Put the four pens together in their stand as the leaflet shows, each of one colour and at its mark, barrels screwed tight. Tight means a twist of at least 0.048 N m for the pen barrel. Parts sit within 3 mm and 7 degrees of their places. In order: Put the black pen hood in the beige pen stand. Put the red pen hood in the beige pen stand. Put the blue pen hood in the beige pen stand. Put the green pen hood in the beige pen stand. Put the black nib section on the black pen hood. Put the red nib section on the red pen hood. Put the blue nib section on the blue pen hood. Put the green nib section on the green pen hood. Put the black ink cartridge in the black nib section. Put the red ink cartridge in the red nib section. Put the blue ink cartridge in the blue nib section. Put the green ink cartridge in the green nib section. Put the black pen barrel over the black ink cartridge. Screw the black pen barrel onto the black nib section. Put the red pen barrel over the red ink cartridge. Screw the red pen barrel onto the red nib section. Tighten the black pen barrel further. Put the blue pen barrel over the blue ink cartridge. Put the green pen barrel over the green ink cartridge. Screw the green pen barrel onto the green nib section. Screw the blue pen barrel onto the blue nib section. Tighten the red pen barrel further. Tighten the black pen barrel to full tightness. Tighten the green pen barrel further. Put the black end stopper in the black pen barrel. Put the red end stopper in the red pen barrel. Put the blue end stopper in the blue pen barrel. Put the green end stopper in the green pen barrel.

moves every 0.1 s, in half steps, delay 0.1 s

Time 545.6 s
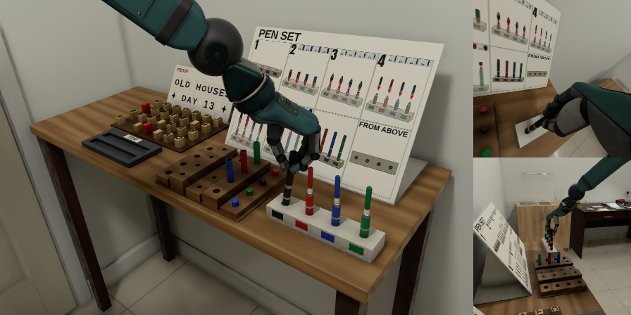C529 R518582396500599513600501495001t514538624i524556626m506552625e419478378

R490500516483474488500t500515494i497490496
R492498520480472492500
R494498521480472496500
R496500520480472496500t500512496m500496498
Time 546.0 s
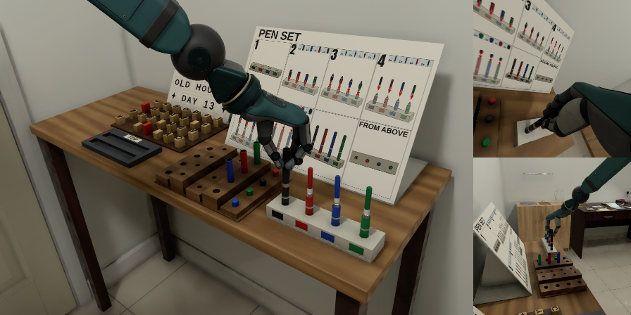C529 R516582399506600501599494515001t514538624i524557626m506552625e417476380

R497500521481472498500t500509497i498492497m500497498
R496502520482474500500
R499502512489484501500
R500502504496494500500i498491497
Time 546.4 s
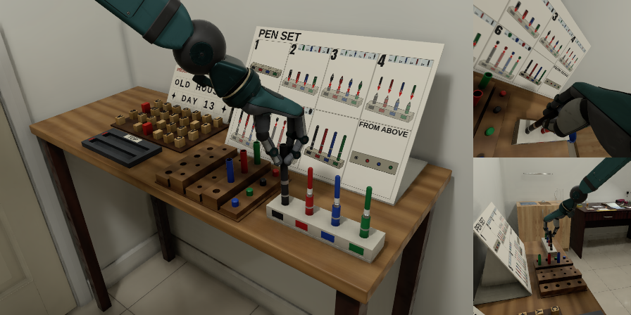C529 R516582402507599491595496532002t514538624i524557626m506552625e417477381

R499500503
hold
hold
hold
